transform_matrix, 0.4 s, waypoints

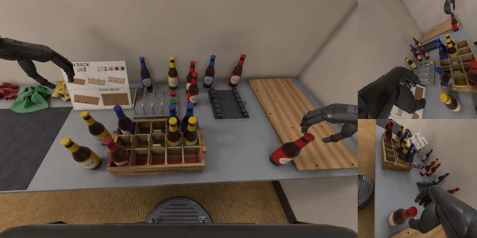R 309 -444 1037, 1 0 -100, 65 76 0, 44, tips 15 18 124, 21 76 125, 4 76 125, -13 77 122, -28 79 109. L 441 379 1145, 5 -7 -100, -57 82 -9, 40, tips 15 -19 125, 21 -74 125, 4 -74 126, -13 -75 122, -28 -76 110. Base. Head 0 52. Camera 71 0 1425, 61 0 -79, 0 -100 0
right matrix: -0.763 0.646 0.005 0.309 0.646 0.763 -0.002 -0.444 -0.005 0.002 -1.000 1.037; gripper: 0.044; thumb: 0.015 0.018 0.124; index: 0.021 0.076 0.125; middle: 0.004 0.076 0.125; ring: -0.013 0.077 0.122; little: -0.028 0.079 0.109
left matrix: -0.822 -0.567 0.048 0.441 -0.569 0.819 -0.073 0.379 0.002 -0.087 -0.996 1.145; gripper: 0.040; thumb: 0.015 -0.019 0.125; index: 0.021 -0.074 0.125; middle: 0.004 -0.074 0.126; ring: -0.013 -0.075 0.122; little: -0.028 -0.076 0.110
base: 0.000 0.000 0.000
head: 0.001 0.900

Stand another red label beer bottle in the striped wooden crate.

right matrix: -0.763 0.647 0.006 0.310 0.647 0.763 -0.002 -0.446 -0.005 0.002 -1.000 1.007; middle: 0.004 0.075 0.125; ring: -0.013 0.076 0.122
left matrix: -0.822 -0.567 0.049 0.441 -0.569 0.819 -0.073 0.379 0.001 -0.087 -0.996 1.145; thumb: 0.015 -0.020 0.125
head: -0.002 0.900
